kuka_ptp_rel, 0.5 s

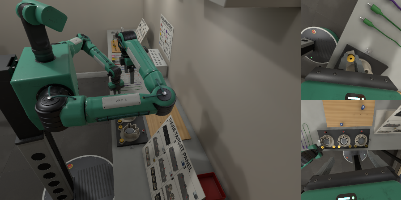R joints 90 12 -68 111 -81 111 -79, 423 31 367, 0 0 -100, 0 -100 0, 110. L joints 63 70 -96 127 63 -72 162, 393 324 28, 0 0 -100, 98 18 0, 22. Torso joints 689. Base. Camera 215 -825 900, 29 73 -62, 94 -34 3

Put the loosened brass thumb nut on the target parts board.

L: PTP_REL {A1 1.62, A2 1.26, A3 1.35, A4 1.88, A5 1.93, A6 -1.95, A7 -1.52}
L: GRIP(0.1)
